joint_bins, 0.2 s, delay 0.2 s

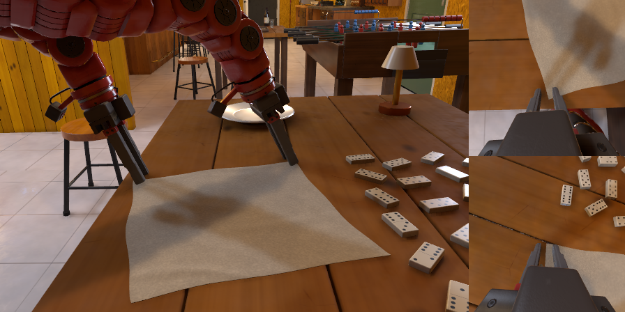R joints -24 13 21 10 20 -22 26, 693 -304 15, 35 -22 -91, -49 -87 2, 23. L joints -18 2 -27 23 -45 -27 -25, 456 -162 15, 24 -25 -94, -66 -75 3, 23. Torso joints 735. Camera 176 -720 289, 62 68 -38, 73 -68 -3

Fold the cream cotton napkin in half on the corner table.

128 128 128 128 128 128 128 73 128 128 128 128 128 128 128 72 128
